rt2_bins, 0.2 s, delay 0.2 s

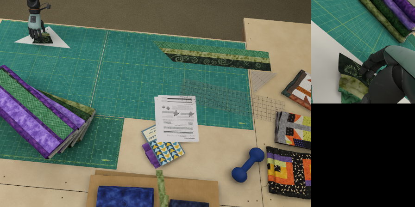R 400 -373 21, 1 0 -100, 100 7 1, 58, tips 15 11 125, 24 83 126, 5 85 126, -14 84 122, -36 84 110. Base. Camera 1489 395 1296, -47 0 -88, -9 100 4

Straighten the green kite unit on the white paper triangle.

0 129 128 126 128 128 128 101 128 128 128 128 128 128 128 128 128 128 128 128 128 128 128 128 128 128
